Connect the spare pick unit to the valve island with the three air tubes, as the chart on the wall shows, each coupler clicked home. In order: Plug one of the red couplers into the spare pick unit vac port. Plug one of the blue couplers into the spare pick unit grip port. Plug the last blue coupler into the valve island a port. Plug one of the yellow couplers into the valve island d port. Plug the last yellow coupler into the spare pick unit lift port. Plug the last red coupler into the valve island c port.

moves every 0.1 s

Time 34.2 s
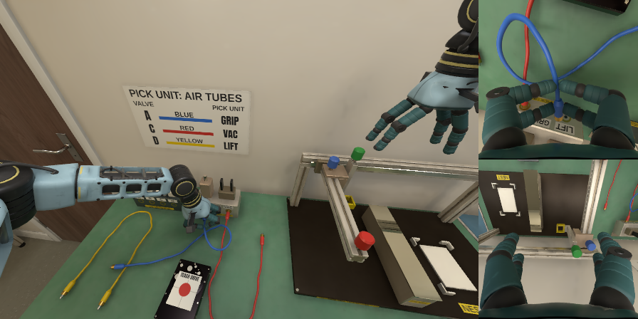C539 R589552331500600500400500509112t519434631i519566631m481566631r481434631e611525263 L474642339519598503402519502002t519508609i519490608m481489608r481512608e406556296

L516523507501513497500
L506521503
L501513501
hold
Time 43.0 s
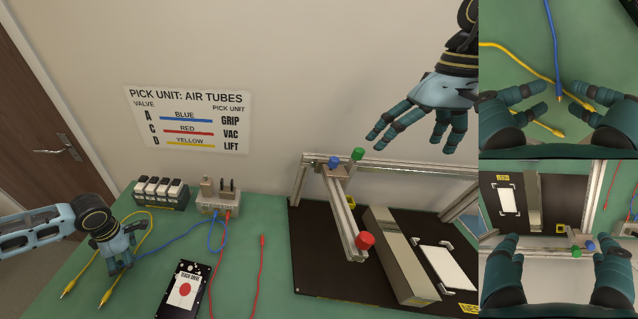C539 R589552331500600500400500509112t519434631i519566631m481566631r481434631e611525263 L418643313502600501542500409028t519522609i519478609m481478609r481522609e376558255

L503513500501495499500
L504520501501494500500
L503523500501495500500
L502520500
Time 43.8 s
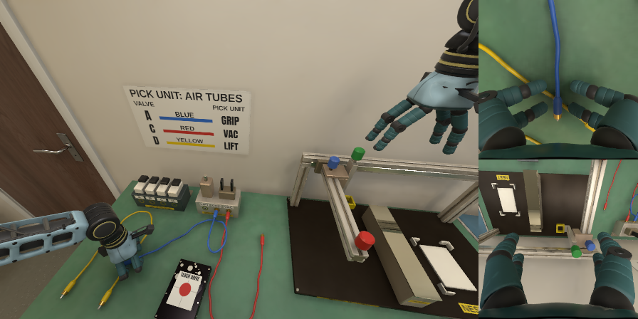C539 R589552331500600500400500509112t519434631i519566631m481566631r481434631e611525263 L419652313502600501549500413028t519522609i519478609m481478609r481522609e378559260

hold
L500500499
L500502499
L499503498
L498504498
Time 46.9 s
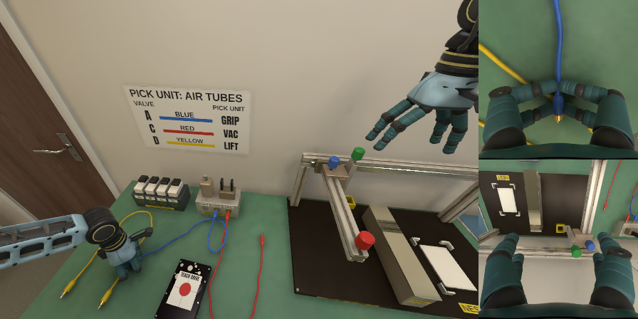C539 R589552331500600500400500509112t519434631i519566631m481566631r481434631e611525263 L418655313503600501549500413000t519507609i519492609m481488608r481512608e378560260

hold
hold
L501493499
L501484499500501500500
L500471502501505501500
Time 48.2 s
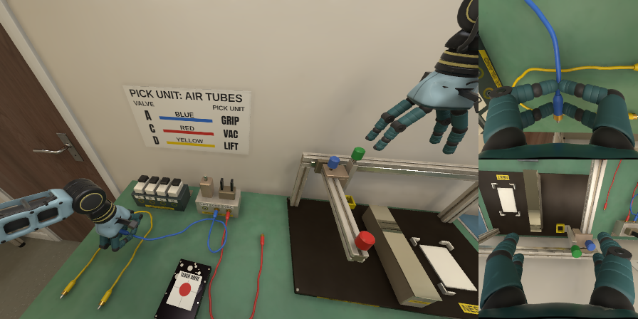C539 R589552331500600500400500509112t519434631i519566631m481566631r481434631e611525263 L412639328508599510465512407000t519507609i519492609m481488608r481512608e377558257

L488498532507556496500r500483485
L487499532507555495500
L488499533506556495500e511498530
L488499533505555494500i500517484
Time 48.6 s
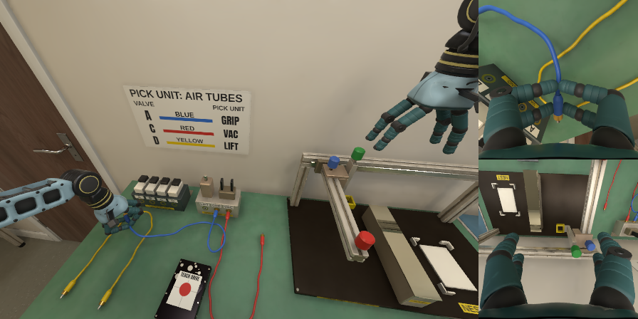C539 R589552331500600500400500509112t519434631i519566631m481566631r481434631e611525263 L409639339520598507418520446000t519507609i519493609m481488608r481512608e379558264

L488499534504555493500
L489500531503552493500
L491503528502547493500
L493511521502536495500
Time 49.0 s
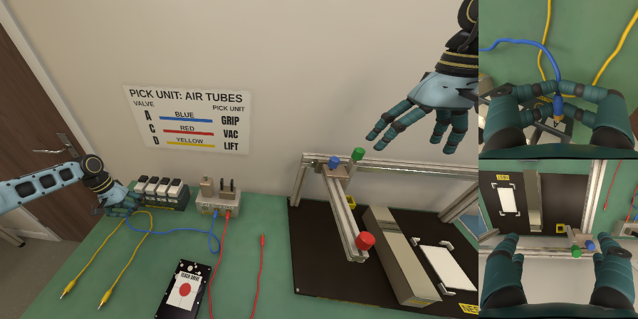C539 R589552331500600500400500509112t519434631i519566631m481566631r481434631e611525263 L405640349529596496404529498000t519507609i519493609m481488608r481512608e386560277

L496520514501524497500
L498523506501513499500
L499520502
L499513499
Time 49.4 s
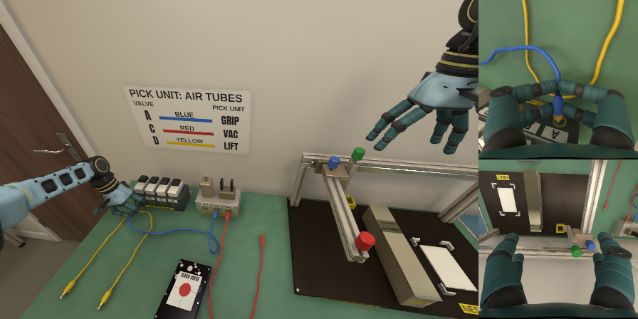C539 R589552331500600500400500509112t519434631i519566631m481566631r481434631e611525263 L404647351530595491406531514000t519507609i519493609m481488608r481512608e393565285

hold
hold
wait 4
L501499499
L501499501
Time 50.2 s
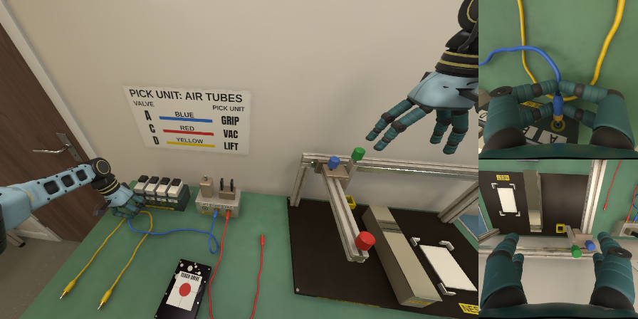C539 R589552331500600500400500509112t519434631i519566631m481566631r481434631e611525263 L404648351530595492406530514000t519507609i519493609m481488608r481512608e394566285

L501500502500501499500
L501500503
L501500503
L501499504
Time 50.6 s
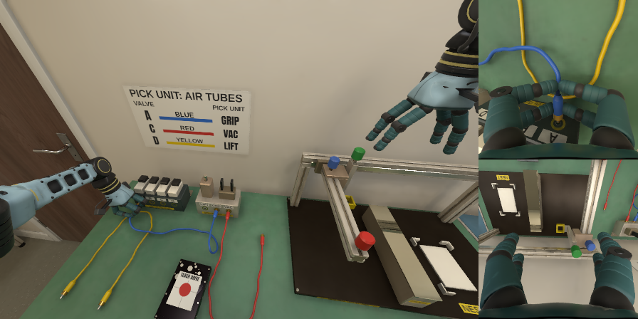C539 R589552331500600500400500509112t519434631i519566631m481566631r481434631e611525263 L404648353530595492406531514000t519507609i519493609m481488608r481512608e395566287

L501499504
L502499505
L501499505
L502499505
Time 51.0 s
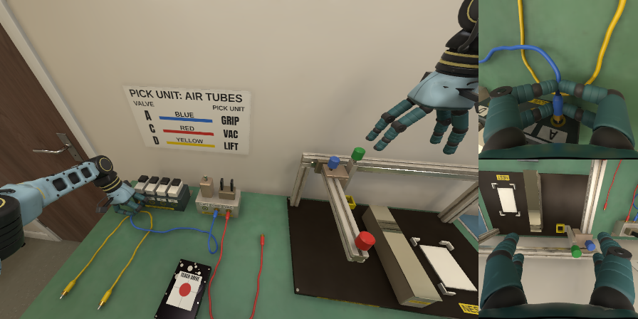C539 R589552331500600500400500509112t519434631i519566631m481566631r481434631e611525263 L404648354531595491406532514000t519507609i519493609m481488608r481512608e397567288

L501499506
L502499508
L502499510
L502498511
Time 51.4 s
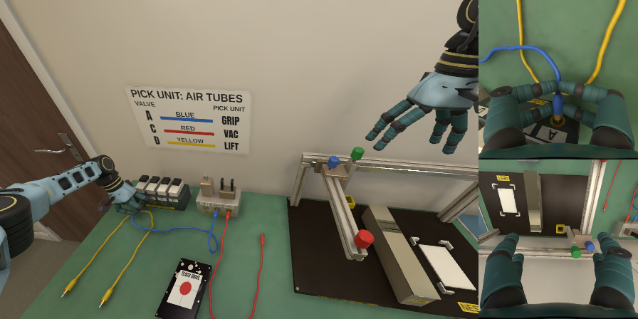C539 R589552332500600500400500509112t519434631i519566631m481566631r481434631e611525265 L405649356530595491406531515000t519507609i519493609m481488608r481511608e400569292

L500501501500500500500
hold
hold
hold
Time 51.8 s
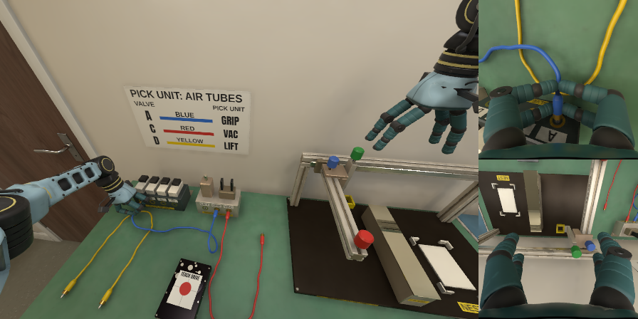C539 R589552332500600500400500509112t519434631i519566631m481566631r481434631e611525264 L405649356530595492406531515000t519507609i519493609m481488609r481511608e399569290

hold
hold
hold
L500498494
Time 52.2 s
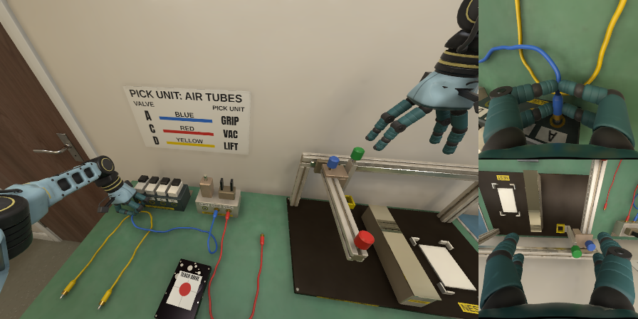C539 R589552331500600500400500509112t519434631i519566631m481566631r481434631e611525264 L404649356530595491406531515000t519507609i519493609m481488609r481511608e399569290

L499498489
L499498486
L499498486
L499498490
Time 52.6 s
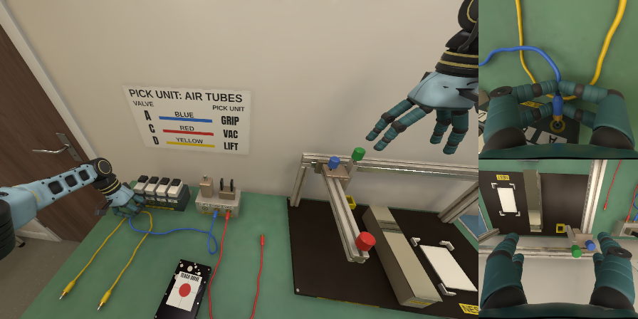C539 R589552331500600500400500509112t519434631i519566631m481566631r481434631e611525263 L404649352530595491406531515000t519507609i519493609m481488609r481511608e395567286

hold
hold
hold
hold
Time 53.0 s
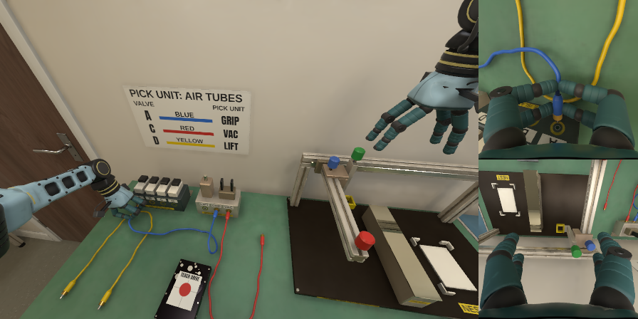C539 R589552331500600500400500509112t519434631i519566631m481566631r481434631e611525263 L404649351530595491406531514000t519507609i519493609m481488609r481511608e394567285

hold
hold
hold
hold
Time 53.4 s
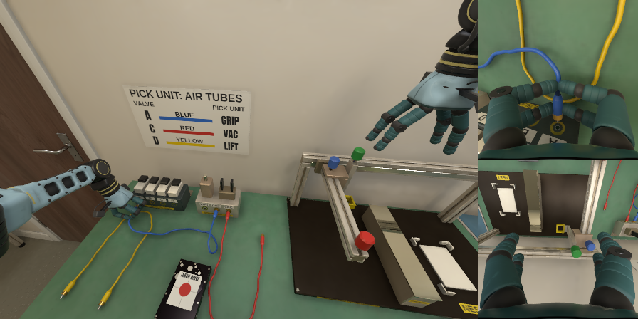C539 R589552331500600500400500509112t519434631i519566631m481566631r481434631e611525263 L404649351530595491406531515000t519507609i519493609m481488609r481511608e394567285

L500499498
hold
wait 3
L501499501500500501500
L501498503
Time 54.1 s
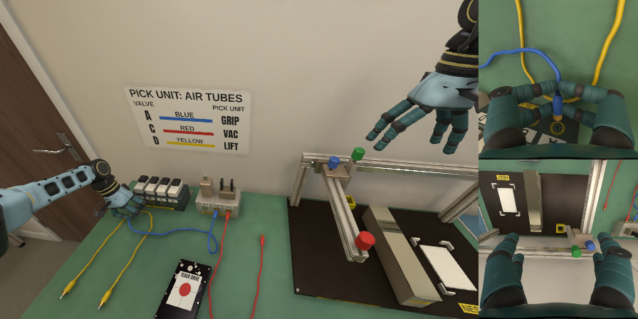C539 R589552331500600500400500509112t519434631i519566631m481566631r481434631e611525263 L404649351530595491406531514000t519507609i519493609m481488609r481511608e394567285

L502498505t500488490
L502498506
L501499506
L501499506
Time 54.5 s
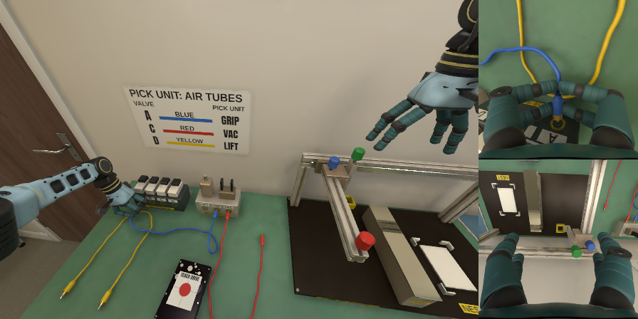C539 R589552331500600500400500509112t519434631i519566631m481566631r481434631e611525263 L404649353530595491406531514000t519507609i519493609m481488609r481511608e396567287

L501499505
L501499505
L502499505
L502499506
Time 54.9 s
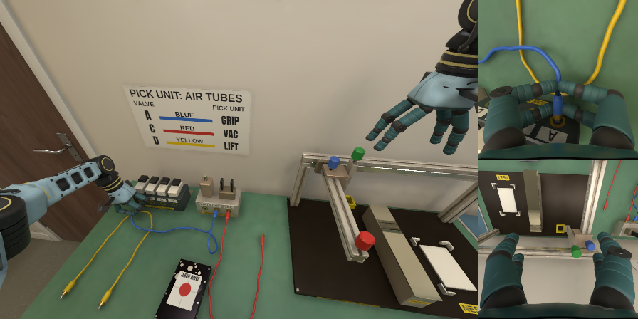C539 R589552331500600500400500509112t519434631i519566631m481566631r481434631e611525263 L405649355530595491406531514000t519507609i519493609m481488609r481511608e398568289

L501498507m500518484
L502498508
L502498509
L502498510
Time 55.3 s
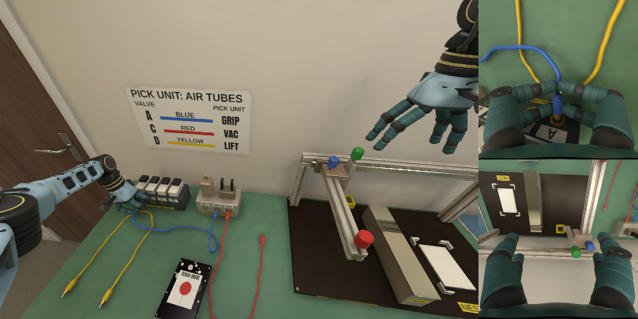C539 R589552332500600500400500509112t519434631i519566631m481566631r481434631e611525265 L405649357529595491406531515000t519507609i519493609m481488609r481511608e401570292

L502498511
L500500501500500500500
L500500498
hold
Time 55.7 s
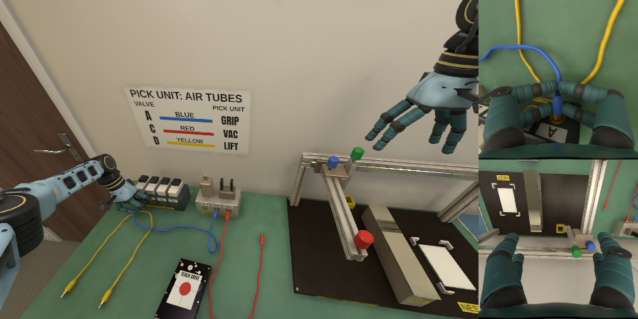C539 R589552332500600500400500509112t519434631i519566631m481566631r481434631e611525264 L404649357529595491406530515000t519507609i519493609m481488609r481511608e401570292

hold
hold
hold
L500499497501500500500
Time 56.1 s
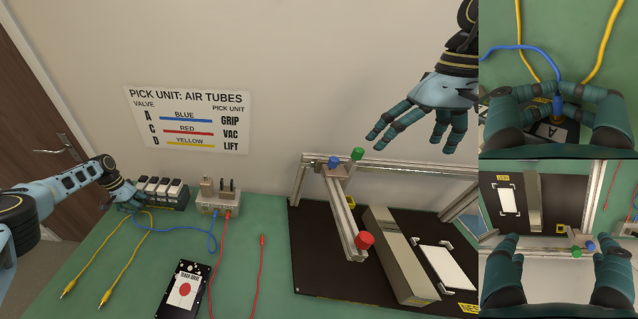C539 R589552331500600500400500509112t519434631i519566631m481566631r481434631e611525264 L404649357529595491406530515000t519507609i519493609m481488609r481511608e401569291

L500498495501500499500
hold
hold
hold
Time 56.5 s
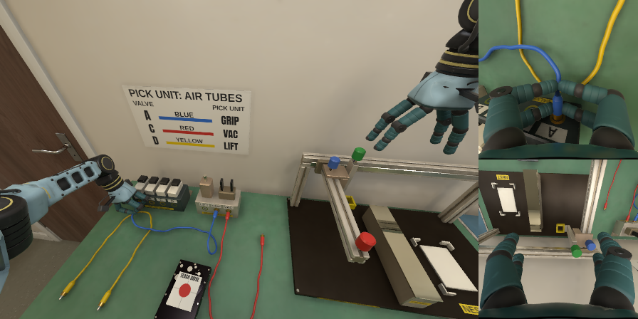C539 R589552331500600500400500509112t519434631i519566631m481566631r481434631e611525262 L405649356530595492406531515000t519507609i519493609m481488609r481511608e399568289

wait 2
L500499496
L500499497t500494493i500511489m500512489r500489490
Lt500506498i500497497m500500496r500501497
L500498497t500511500i500487500m500491500r500510501
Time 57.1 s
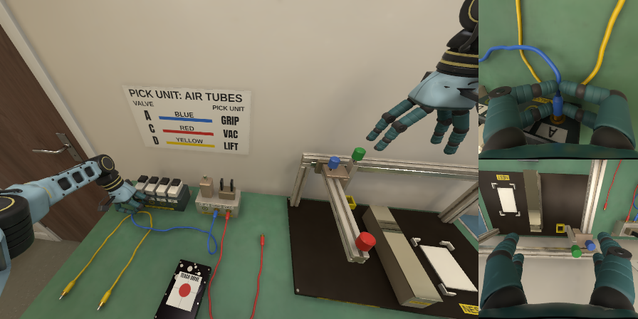C539 R589552331500600500400500509112t519434631i519566631m481566631r481434631e611525262 L405649356530595491406531515002t519510607i519491607m481487608r481513608e399569289

L498493497t500515502i500484502m500490501r500511502
L497488497i500485502m500490502r500510502
L497486498500499500500t500505501i500493501m500495501r500505501
L499485496500496501500i500499500m500499500r500501500
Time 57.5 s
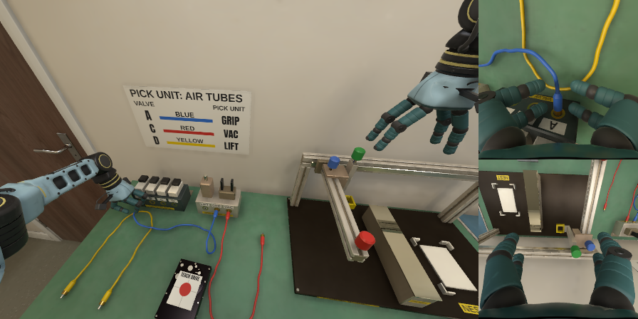C539 R589552331500600500400500509112t519434631i519566631m481566631r481434631e611525263 L404646356530595492406531514029t519522609i519477609m481477609r481523609e398567289

L500482490500487502500
L502480482500477503500
L502483471500463504500
L504488462500451504500
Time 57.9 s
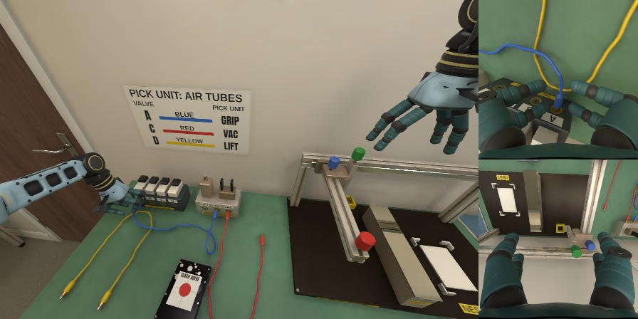C539 R589552331500600500400500509112t519434631i519566631m481566631r481434631e611525263 L404640350527596500404526487028t519522609i519478609m481478609r481522609e388562279

L506493456499442504500
L507496453498438504500
L508498453497436503500
L508499454496436503500
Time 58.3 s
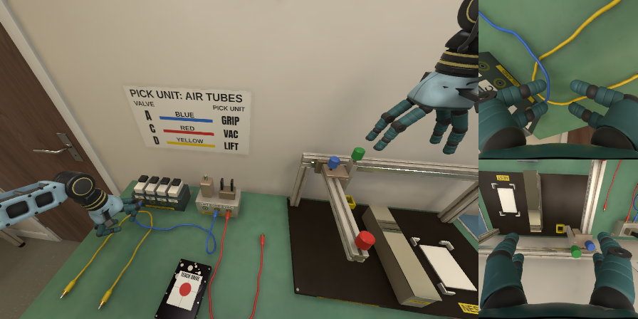C539 R589552331500600500400500509112t519434631i519566631m481566631r481434631e611525263 L405639336516598514434521428028t519522609i519478609m481478609r481522609e378559261

L507499454495436502500
L506499455494436501500
L506499455494436501500
L506499455493436500500
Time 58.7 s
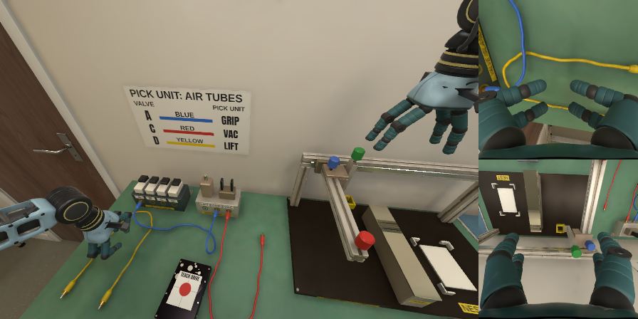C539 R589552331500600500400500509112t519434631i519566631m481566631r481434631e611525263 L407639322503599515498515401028t519522609i519478609m481478609r481522609e375558250

L506500455493436499500e498499478
L505500455493435498500e499500478
L505500455494435497500e499501476
L505500456495436496500e500501474
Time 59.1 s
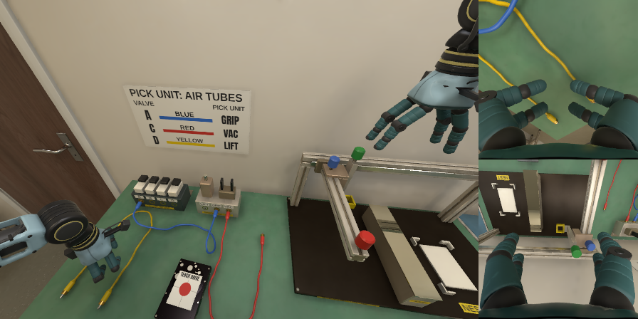C539 R589552331500600500400500509112t519434631i519566631m481566631r481434631e611525263 L409639307497600508565508424028t519522609i519478609m481478609r481522609e374557242

L504501458496440495500
L504503462496446495500
L503507470497458496500
L503510479498470497500
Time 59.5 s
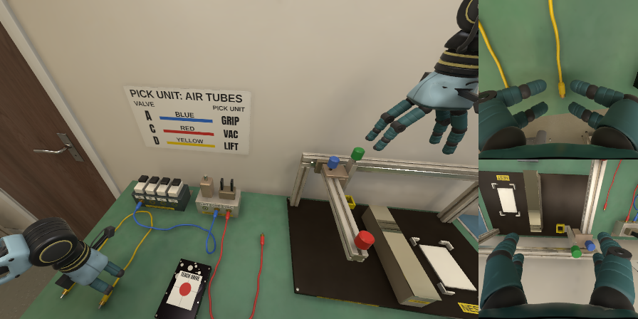C539 R589552332500600500400500509112t519434631i519566631m481566631r481434631e611525264 L410641296499600503596502472028t519522609i519478609m481478609r481522609e374557233

L501509488499483498500
L501505494
hold
hold
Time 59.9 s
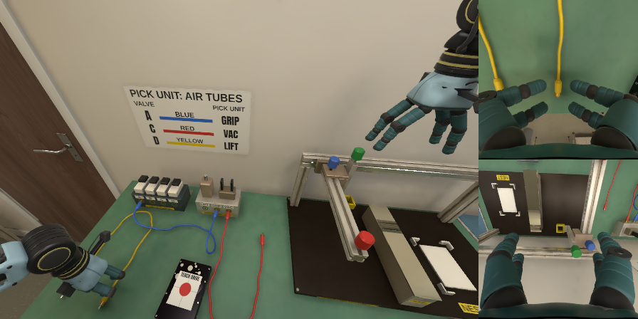C539 R589552332500600500400500509112t519434631i519566631m481566631r481434631e611525264 L410643294500600503598500483028t519522609i519478609m481478609r481522609e374557231

hold
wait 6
L500508500
L500516501500501500500
L501525502500502500500
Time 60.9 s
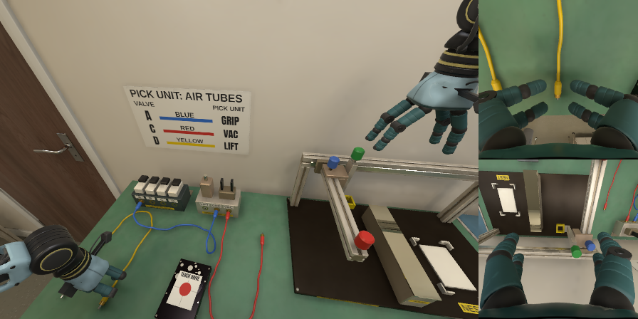C539 R589552332500600500400500509112t519434631i519566631m481566631r481434631e611525264 L410645294500600502598500482028t519522609i519478609m481478609r481522609e374557233

L501530502500502500500
L500529501
L500524499
L500517499501501500500
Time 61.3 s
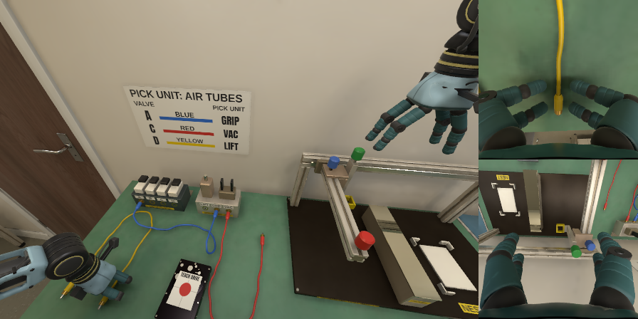C539 R589552332500600500400500509112t519434631i519566631m481566631r481434631e611525263 L410653295501600502598500480028t519522609i519478609m481478609r481522609e374558240

L500511498t500495500i500505500m500505500r500495500
hold
L500503499t500495500i500505500m500505500r500495500
Lt500495500i500505500m500505500r500495500
